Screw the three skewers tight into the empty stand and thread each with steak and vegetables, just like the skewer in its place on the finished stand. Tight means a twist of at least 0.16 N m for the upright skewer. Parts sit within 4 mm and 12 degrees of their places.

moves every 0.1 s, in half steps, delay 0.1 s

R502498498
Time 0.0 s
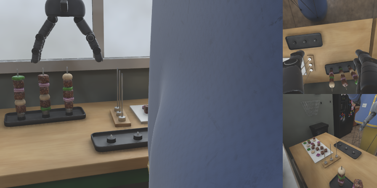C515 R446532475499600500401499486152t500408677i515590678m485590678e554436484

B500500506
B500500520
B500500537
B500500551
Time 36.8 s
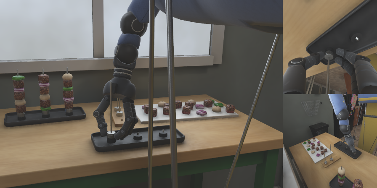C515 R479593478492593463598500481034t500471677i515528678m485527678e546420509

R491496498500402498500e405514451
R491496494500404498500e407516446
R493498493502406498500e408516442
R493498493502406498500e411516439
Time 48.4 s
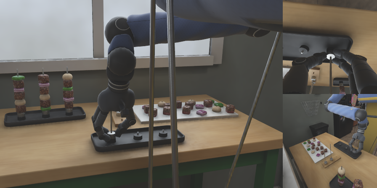C515 R479593478488593536404498472015t500480676i515519677m485518677e583496494

R492498489502540498500e387398539
R492498491500542498500e391404525
R494498491500542498500e403420512
R495498493500542498500t500516493i500488496m500491497e411432504
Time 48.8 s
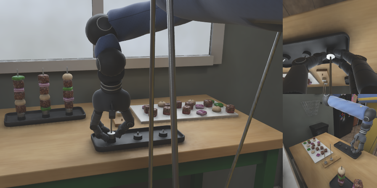C515 R479593478499592538400498501015t500480676i515519677m485517677e562477500

R495498493500544498500t500506498i500495499m500496499e418440497
R493498495500544498500t500499500i500501500m500501500e427450491
R495498495500530498500t500498500i500502500m500502500
Rt500497500i500503500m500503500e481488497
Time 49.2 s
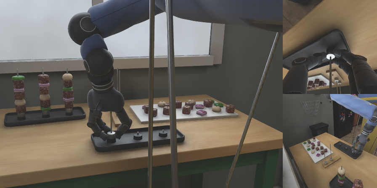C515 R478593478511592537405499532018t500478676i515520677m485518677e549467499

Rt500497500i500504500m500504500
Rt500494500i500506500m500507500
Rm500507500
R497498496500494500500e498490502
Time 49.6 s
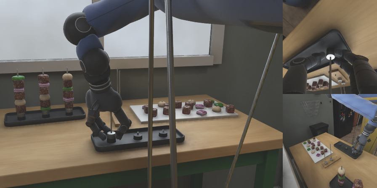C515 R478593477512592536406499534028t500473676i515525678m485524677e547466499

R499498496500472500500e496462513
R502496498500450500500m500500501e521466523
R506496497500436500500m500500501
R507498497498428500500
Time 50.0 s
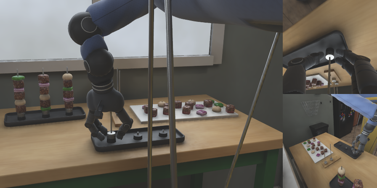C515 R478594477503592538400499509034t500471676i515527678m485528678e551460503

R504496499498426500500e564460539
R504498499500428500500
R502496500500430500500
R504498499498430500500e564448535
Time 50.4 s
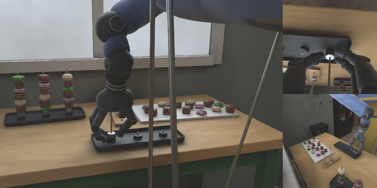C515 R479594477484592535410501456034t500471676i515527678m485528678e562452510

R502496502496430503500
R502496502496428503500e554444527
R503496504498426502500
R501496506498424502500e536448518
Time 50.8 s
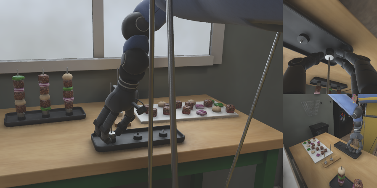C515 R479594477469593521445501416034t500471676i515527678m485528678e571440515

R501498504498422500500
R498496502498416500500e512450510
R499496504496408501500
R497496505496400501500e471452497
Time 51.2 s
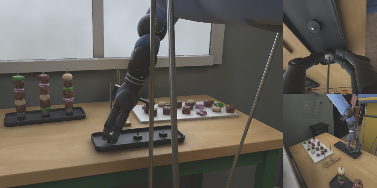C515 R479594478463593499504500400034t500471676i515527678m485528678e572429517

R497498505498396500500e441448489
R495496505498394500500
R494496503498394500500e429482479
R492494501500394500500e432498476
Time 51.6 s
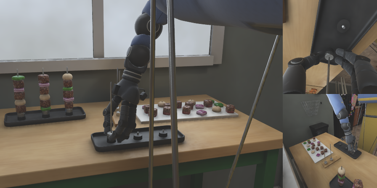C515 R479594478474593472573500432034t500471676i515527678m485528678e558420514

R494496499500396498500e421510470
R492498500500398498500e411512462
R491498498500400498500e404514455
R491496496500402498500e403514449
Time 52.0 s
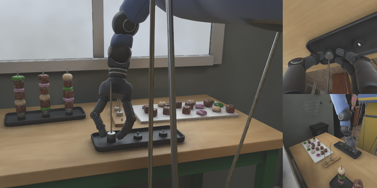C515 R479594479501592462600500503034t500471676i515527678m485528678e541421506

R493496495502404498500e407516446
R495498495502406498500e410518444
R495498493502406498500e414516441
R495496493502404498500m500499500e420512440
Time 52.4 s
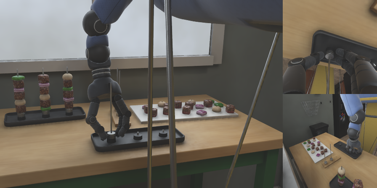C515 R478594479526593472573501568034t500471676i515527678m485528678e523423496

R497498493502416498500t500508501i500492501m500490500e438514451
R499498492502436498500t500502500i500499500m500498499e462520469
R499498494502462498500t500509498i500493499m500493498e487524486
R499498496502488500500t500505500i500495500m500495500
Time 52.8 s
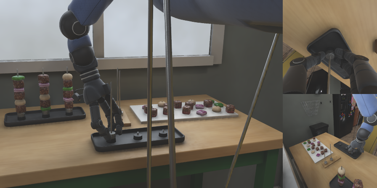C515 R478593478537592490526501597025t500475677i515524678m485522678e516425490

R502500500502514500500t500504500i500496500m500497500e526534518
R500500500502534500500t500498501i500501501m500497501e560558538
R502500502500554500500t500504498i500497499m500498499e583578550
R504498501500570500500t500513495i500491497m500492497
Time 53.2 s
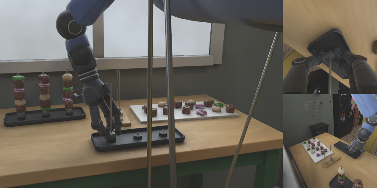C515 R478593478535593486540499592021t500477677i515522678m485520678e527435497

R506498501500578500500t500520491i500484494m500486494
R504498501500590500500t500521491m500486494
R506498501498602500500i500486495m500487496
R508498500498606500500t500520492m500488496
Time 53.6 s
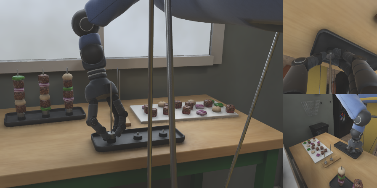C515 R478594478520593468586499551016t500479676i515519677m485516676e552446508

R510498498498604500500
R509498496498606500500
R509498494498606500500
R509498492500608502500
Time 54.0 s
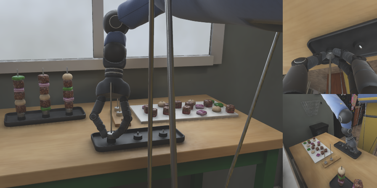C515 R478594478491593463597499475015t500479676i515517677m485516677e584460513

R508498490500608502500
R508498488498608502500
R506498489498608502500e591562473
R504498487498604502500e564556472
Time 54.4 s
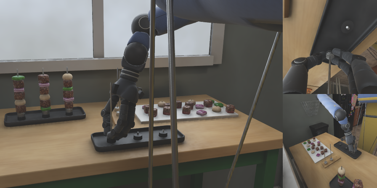C515 R479594478467593482549500413015t500478676i515517677m485515677e608474509

R504498487498602502500
R502498487500596500500
R502498487500588500500t500522491i500489496
R500498488500582502500
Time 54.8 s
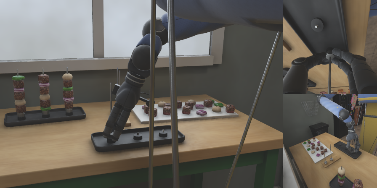C515 R479594478463593508477499403015t500478676i515517677m485516677e612486502

R498498488502572500500e467544476
R498498488502562500500e457538478
R496498491502556500500e453538476
R498498490502552500500e444526482
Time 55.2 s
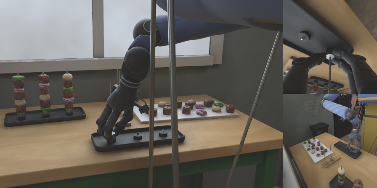C515 R479594478471592525432499427015t500479676i515517677m485517677e604495497

R496498491502544498500e443516486
R497498493502538498500e450518485
R497496493502534500500
R497498493502534500500
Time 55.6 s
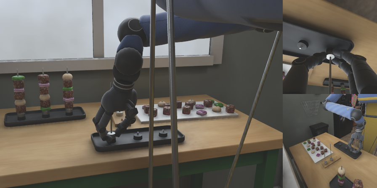C515 R479594478480592533413499451015t500480676i515518677m485517677e595499493

R497498493500534498500
R494498491500532498500e433484502
R492498491502534498500e409432535
R492498491502538498500e390400545
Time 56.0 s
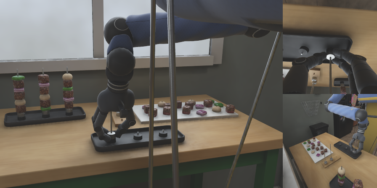C515 R479594478488593536404498473015t500480676i515517677m485518678e581495495

R493498493500542498500e391400535
R495498493500542498500e398412521
R495496495500542498500e406426509
R495496495500544498500t500513495i500492498m500491497e417436501
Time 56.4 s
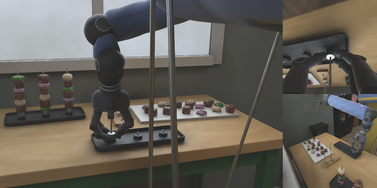C515 R478594477500592538400498503015t500480676i515518677m485518678e561476500

R495496497500546498500t500503499i500498499m500498499e422444494
R495496497500542498500t500499500i500501500m500501500e433454492
R497496496500524498500t500497500i500502500m500502500
R497496496500508498500t500497500i500504500m500503500
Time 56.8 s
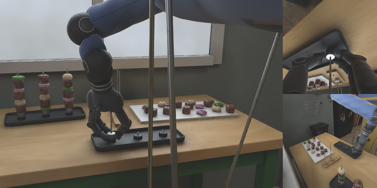C515 R478593478511592537406499533018t500478677i515518677m485519678e548467499

R499498496t500495499i500506500m500506499
Rt500494500i500508501m500508500
Rt500496500i500506501m500506500
hold
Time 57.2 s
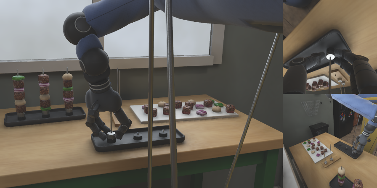C515 R478593477513592536406499534030t500472676i515525677m485526678e548467499

R499498496500484500500e496472509
R502498498500460500500e506458519
R502498500500442500500
R506498497498432500500
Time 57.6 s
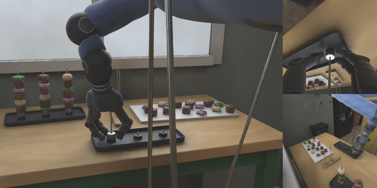C515 R478594477506592538401500515033t500472676i515527678m485528678e549460502

R504496499498426502500
R504498499500426502500e566460538
R504498499500428500500
R502496500498428500500e564448535
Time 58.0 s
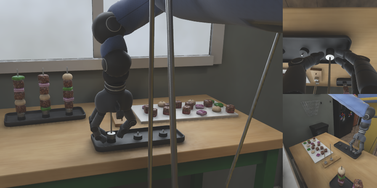C515 R478594477485592536408500461033t500472676i515527678m485528678e561453509

R502496502498428502500
R502496502498428502500e556446528
R502496502496428501500
R500496502496426501500e538448519
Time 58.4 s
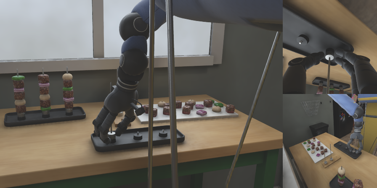C515 R479594477470593523441501419033t500472676i515527678m485528678e570441515

R503498504498422502500
R501496504498418502500e521450512
R499496506498412500500e497444507
R497496507498404500500
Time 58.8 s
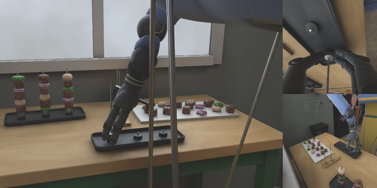C515 R479594477463593502497501400033t500472676i515527678m485528678e572430517

R497496505496398501500e458450494
R497496505498394500500
R494496503498392500500e427472479
R492496501498394498500e428496477
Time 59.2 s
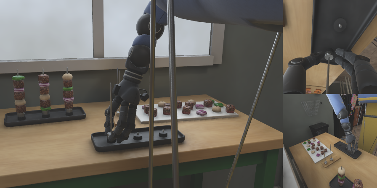C515 R479594478472593475568500426033t500472676i515527678m485528678e559420514

R494496501500396498500e423504472
R494496501500398498500e412506464
R492496500500400498500e409512458
R491496496500402498500e408514452
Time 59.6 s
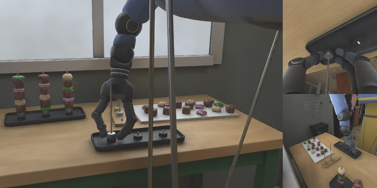C515 R479594479498592462600500496033t500471676i515527678m485528678e543421507

R491496494502404498500e403516447
R493498493502406498500e408518444
R493498493502406498500e412518441
R495498493502404498500e418516440
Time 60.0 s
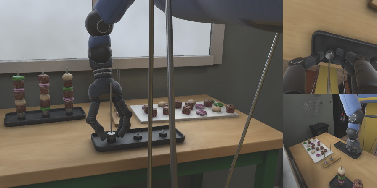C515 R478594478526593473572501570033t500471676i515527678m485528678e525423497

R497498493502410498500t500504500i500495500m500496500e429516446
R497498493502428498500e454518462
R497498494502450498500t500504500m500496500e475518476
R499498496t500504500i500495500m500496500e495524493
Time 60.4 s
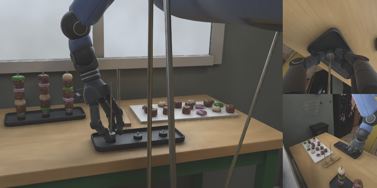C515 R478594478536593489528501596026t500475676i515523678m485525678e515425489

R500496500502504500500t500504500i500495500m500496500e519528513
R502498502502528500500t500504500m500496500e549546532
R502500500502546500500t500499500i500495500m500496500e576570545
R504500501500564500500t500499500i500501500m500496500
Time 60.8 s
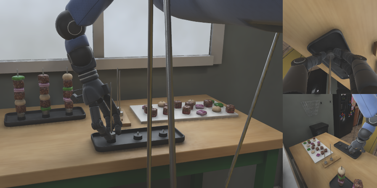C515 R478593478535593487536499593019t500478677i515519678m485520678e525434496

R506500501500574500500t500502499i500499499m500499500e592558546
R506498499500584500500t500513496i500493498m500494498
R506500499498598500500t500522491i500485494m500487494
R506500501498606500500t500526489i500480493m500483493
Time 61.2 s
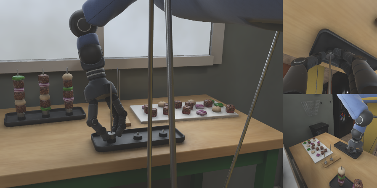C515 R478594478522593470582499557017t500478676i515520678m485518677e549445507

R508498500498608500500i500480492m500485494
R510498498498608500500
R509498496498608502500m500487495
R509496494500608502500
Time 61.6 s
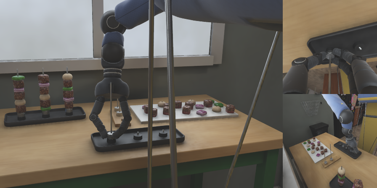C515 R478594478494593463598499481015t500479676i515518677m485515676e582460512

R509498492500608502500e635562491
R508498490498608502500
R506498491498606502500
R506498489498604502500
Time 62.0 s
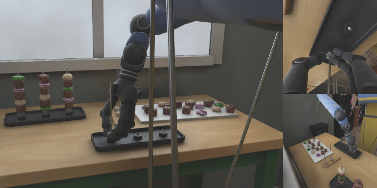C515 R479594478469593480553499415015t500479677i515518677m485515676e607473509

R504498489500602502500e549558470
R504498487500598500500e521554472
R502498487500592500500e501554471
R498498488500586502500t500526488i500485494m500485494e484554468
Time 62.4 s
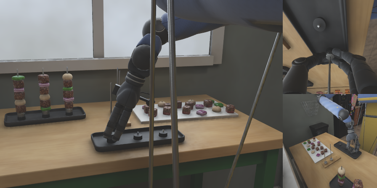C515 R479594478463593506482499402015t500479677i515516677m485518677e612485503

R496498491502576502500e470548471
R496498491502564500500
R493498493502560500500i500486495m500481493
R491498496502558500500e441530480
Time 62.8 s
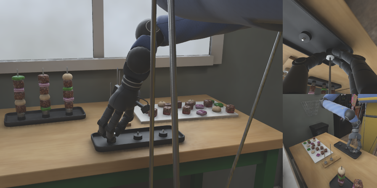C515 R480594477471593523435499424015t500480676i515515676m485520678e606495497

R489496498504550499500t500524489i500488496m500479492e439516489
R490496500504540499500
R490498502502536500500
R492498501502534500500i500490496
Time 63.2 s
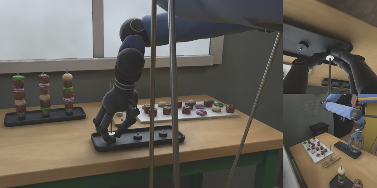C515 R479594477479593532414498449014t500480676i515513676m485520678e596499493

R492498501502534498500
R490498502504534497500i500491497m500478491e438500493
R490498502504536499500e419450525
R490498502502538500500e399408545
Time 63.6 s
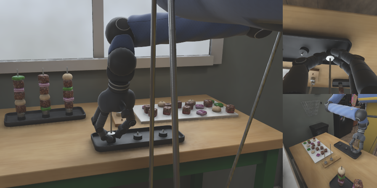C515 R479594476488593535404499470012t500481676i515511675m485521678e583497493

R491498504502542498500i500495499m500477491e390396543
R493496505502544498500e393402528
R495496507502544498500i500499500m500476490e405416516
R495496507502544498500e414430506
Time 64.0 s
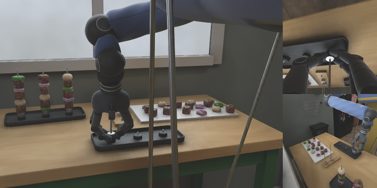C515 R478594476499593537400499500010t500481676i515507674m485521678e562477500

R497496507502546498500i500501501e418438499
R497496507502546500500e428444495
R499494506502534500500t500522489i500503502m500472489e452464495
hold
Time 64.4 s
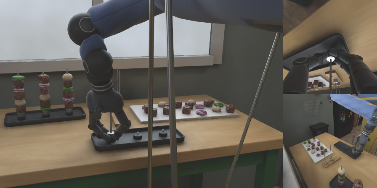C515 R478594476510593536405499531009t500483676i515506674m485524678e548467499

Rt500522489i500502501m500469487
hold
hold
hold
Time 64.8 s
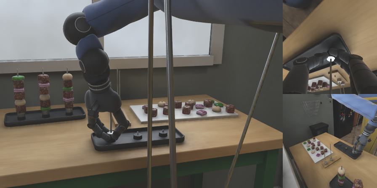C515 R478594476512593535406499534009t500484675i515507674m485524678e548467499

hold
Rt500513494i500501501m500480493
Rt500502499i500501500m500496499
Rt500499500m500501500
Rt500498500i500503500m500502500
R501498504t500497500i500505501m500503500
Rt500494500i500512502m500505500
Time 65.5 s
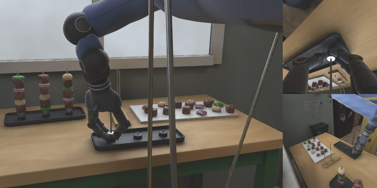C515 R478594477512593535406499534013t500481675i515507674m485527679e548467499

Rt500489501i500522504m500507500
Rt500491501i500527505m500504500
Ri500528505m500500499
Ri500509501m500496499
